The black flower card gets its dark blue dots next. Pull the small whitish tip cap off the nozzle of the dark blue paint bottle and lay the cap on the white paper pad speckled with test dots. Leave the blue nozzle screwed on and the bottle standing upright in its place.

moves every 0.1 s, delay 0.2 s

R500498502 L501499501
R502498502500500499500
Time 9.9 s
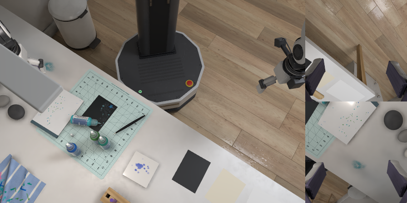C568 R395704353500600500402500481096e363599405 L596699339500600500598500518096e590573373

R511497502499500496500
R525495500498501490500
R541492498498502484500
R554488495497505479500 L501500502
R563483490495508475500
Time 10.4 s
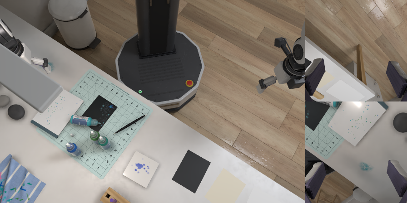C568 R404703352513599499402512482096e365596402 L596699339500600500598500518096e590573373

R565479484493512473500
R561476479491517475500
R551477475490521478500
R538480474490523483500
R524485474491523489500
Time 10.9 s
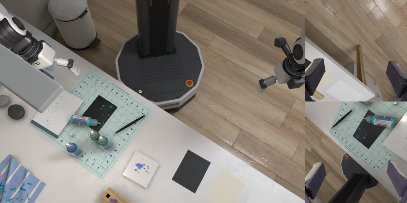C568 R432695344546587483411546498096e372587391 L596699339500600500598500518096e590574373

R513489478492522494500
R503493483493520498500
R498496489495516501500
R497497495497510501500
hold
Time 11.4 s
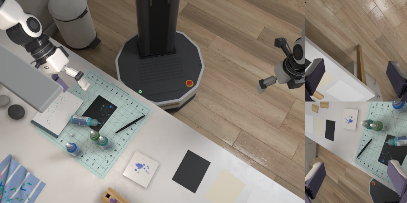C568 R441690331545577455422558522096e381581379 L596699339500600500598500518096e590573373

hold
hold
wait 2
R500497503
R501496504
hold
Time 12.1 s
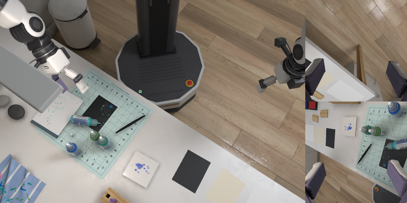C568 R441690330542577451423558526096e383581378 L596699339500600500598500518096e590573373

hold
hold
R498507495500504506500
R497515488500508512495
R499519485500510515500
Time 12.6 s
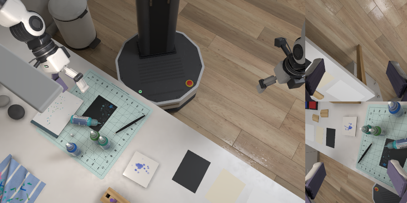C568 R440691330539578451422556527096e385580376 L596699339500600500598500518096e590573373

R500519485499510515489
R498518487499509515500
R497517488500510516491
R497516488500510516500
R498515488500510516491
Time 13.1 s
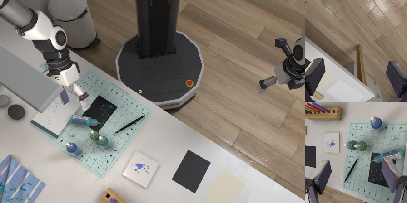C568 R439701322510584446416536541073e415579355 L596699339500600500598500518096e590573373

R498516487500510516500
R498516487500510516491
R498517487499510516500
R498517487499510516500 L500499501
R498517487500509515500
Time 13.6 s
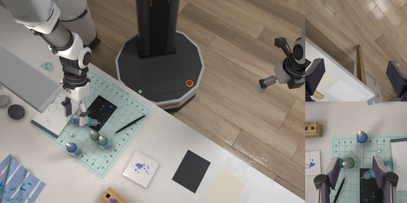C568 R438710315478582447417513555055e443587345 L596699339500600500598500518096e590573373

R498516488500508512500
R499510493500505507500
R500503498500503503503
R500499501500501501500
R500499502500500501494
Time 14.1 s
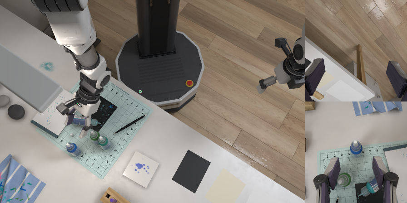C568 R437716310459577450423500564058e457596344 L596699339500600500598500518096e590573373

hold
hold
hold
hold
hold
R500500501
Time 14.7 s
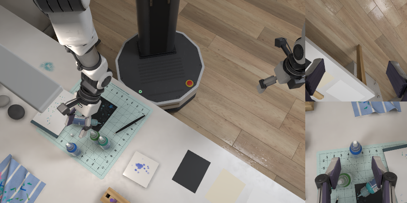C568 R437716310459576450423499564052e457596344 L596699339500600500598500518096e590573373

hold
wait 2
R494508494
R488517487500500499500
R485523483
R485523483500500499496
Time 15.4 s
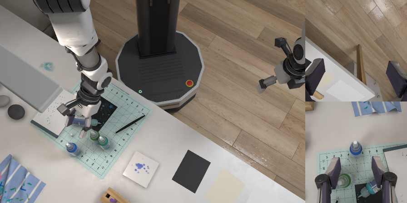C568 R436719308458576450423499564052e455600343 L596699339500600500598500518096e590573373

R488521486
R490518490499500500495
R494513494
R497509497
R499504499
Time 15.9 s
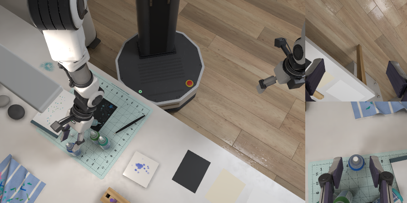C568 R430730300459577451423500564044e451611343 L596699339500600500598500518096e590573373

hold
hold
R500499502500500500460
R500499501500500500460
R500500501500500500460
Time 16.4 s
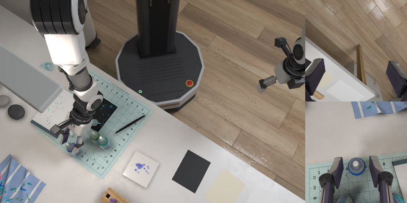C568 R429732299459577450423500564044e451613343 L596699339500600500598500518096e590573373

R500499501500500500474
hold
hold
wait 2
R500495501
R500490501
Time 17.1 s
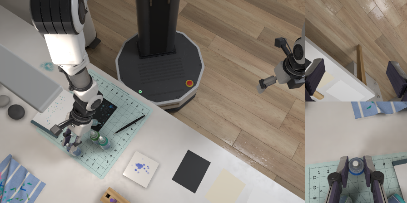C568 R429732299459577450423500564025e451613343 L596699339500600500598500518096e590573373

R500481501
R500475502
R500473502
R500477502500500500500
R500486501
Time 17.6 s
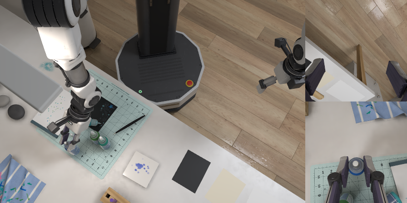C568 R429724299459577450423500564025e450607343 L596699339500600500598500518096e590573373

R500494501
hold
hold
R506487498500496500500 L488504500502496504500
R514477495500492500500 L476508499505491508500
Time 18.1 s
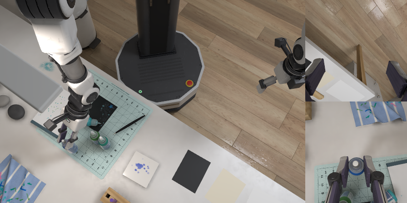C568 R429720299459577450423500564025e449601343 L596699339500600500598500518096e590573373

R527480489500487500500 L469510498507488511500
R539492483500483500500 L469510498508487512500
R545498481499481500500 L471510498508488512500
R545499483499480500500 L472510498508488512500
R545500491500480500500 L471509498507487512500
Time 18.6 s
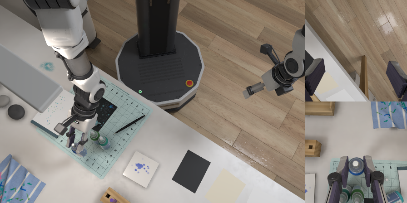C568 R444713293472577442410500544025e456595344 L582704337483598510592512537096e585581370

R545500498500480499500 L471508498507486513500
R543499508500480499500 L472508499508487513500
R541499515500479499500 L473508499508487513496
R539500521500479499500 L474508498507487512500
R537500524500480499500 L475507498507487512494
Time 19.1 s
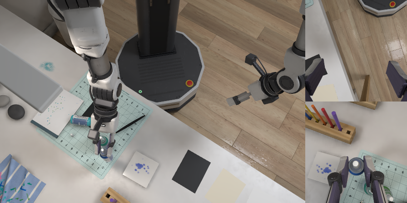C568 R466714293493577436401500511025e466595345 L567709335460590517577523559095e583592367

R534500528500480499500 L475507498508487512500
R533500531500480499500 L474507498508486513500
R532500534500480499500 L474507498507486513500
R532500537500480500500 L474508498507487513495
R531501538500480500500 L475508498508487512500
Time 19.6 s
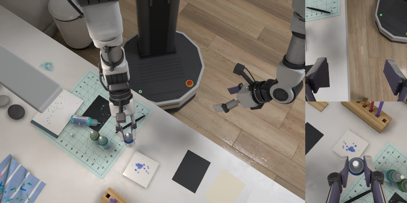C568 R483714307515577438403500477025e474593347 L554713333439578517556527578089e583603366

R530501537500482499500 L475507498508487512500
R526501531500485499500 L475507498508486512497
R519500524500489499500 L474508498507486512494
R510500515 L474508498507486512500
L474507498507487512500
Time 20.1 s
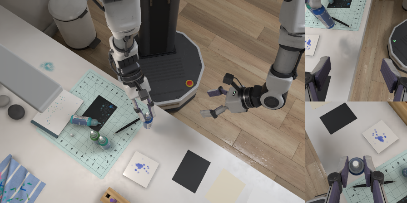C568 R496714323532576444413500451025e483594349 L542717331422561511531524592078e581616367

L473507498508487512500
L472508497508486512495
R500499501 L472508497508486512500
L472509497508487512500
L471509497507487512500
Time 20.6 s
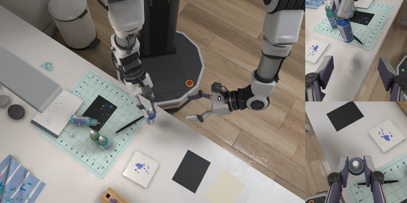C568 R497714324533576445414501449025e484594350 L528721329410544498505514599073e577628368

L470509497507487512500
L472508497506487510500
L476507498505490508503
L486504500503494505503
L495501501501497503503
